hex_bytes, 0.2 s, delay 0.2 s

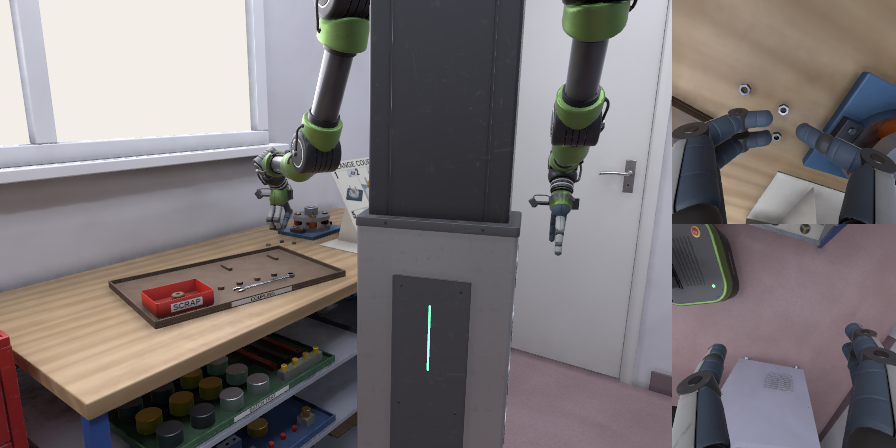R 628 391 1397, 0 100 0, 35 0 94, 126, tips 0 -75 146, 12 74 147, -12 74 147. L -180 393 1599, 0 100 0, 33 0 94, 22, tips 0 20 129, 12 -19 130, -12 -19 130. Base. Camera 436, 0 23 97, 100 1 0

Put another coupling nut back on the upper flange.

80080080080080080000080080080080080080080080080080580684F800800800D2A800800800800800800800800800800800800
